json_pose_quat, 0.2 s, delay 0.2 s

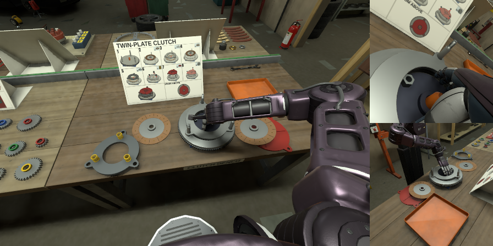R 498 -205 910, 0 4 -100, 93 -37 -1, 81, tips 24 -1 106, 24 105 95, 5 107 101, -13 101 98, -33 103 71. Base. Head -13 52. Camera 124 -21 1432, 60 -14 -79, -23 -97 0
{"arm": {"position": [0.498, -0.205, 0.910], "rotation": [0.014, -0.827, -0.561, -0.011], "gripper": 0.081, "thumb": [0.024, -0.001, 0.106], "index": [0.024, 0.105, 0.095], "middle": [0.005, 0.107, 0.101], "ring": [-0.013, 0.101, 0.098], "little": [-0.033, 0.103, 0.071]}, "base": [0.000, 0.000, 0.000], "head": [-0.231, 0.907]}

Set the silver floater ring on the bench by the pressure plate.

{"arm": {"position": [0.502, -0.205, 0.921], "rotation": [0.003, -0.830, -0.558, -0.012], "thumb": [0.039, -0.025, 0.094], "index": [0.023, 0.110, 0.091], "middle": [0.001, 0.124, 0.089], "ring": [-0.014, 0.117, 0.086]}}
